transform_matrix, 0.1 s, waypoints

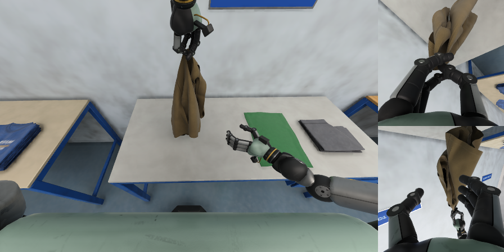R 461 -217 1109, 79 59 -18, -60 80 0, 72, tips 0 -46 145, 23 44 147, 0 44 147, -23 44 147. L 622 6 1383, 34 -2 -94, -62 75 -24, 0, tips 0 2 139, 23 14 139, 0 -10 150, -23 14 139. Base. Head 0 52. Camera 130 -3 1579, 61 0 -79, 0 -100 0
right matrix: -0.141 -0.599 0.788 0.461 -0.110 0.801 0.589 -0.217 -0.984 -0.004 -0.179 1.109; gripper: 0.072; thumb: 0.000 -0.046 0.145; index: 0.023 0.044 0.147; middle: 0.000 0.044 0.147; ring: -0.023 0.044 0.147
left matrix: -0.707 -0.618 0.343 0.622 -0.663 0.749 -0.017 0.006 -0.247 -0.239 -0.939 1.383; gripper: 0.000; thumb: 0.000 0.002 0.139; index: 0.023 0.014 0.139; middle: 0.000 -0.010 0.150; ring: -0.023 0.014 0.139
base: 0.000 0.000 0.000
head: 0.000 0.906

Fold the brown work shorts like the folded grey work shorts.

right matrix: -0.148 -0.599 0.787 0.462 -0.111 0.801 0.588 -0.216 -0.983 0.000 -0.185 1.109; thumb: 0.000 -0.046 0.144
left matrix: -0.711 -0.612 0.346 0.623 -0.659 0.751 -0.025 0.006 -0.245 -0.246 -0.938 1.385; thumb: 0.000 -0.012 0.130; middle: 0.000 0.016 0.137; ring: -0.023 0.014 0.138
head: 0.002 0.905
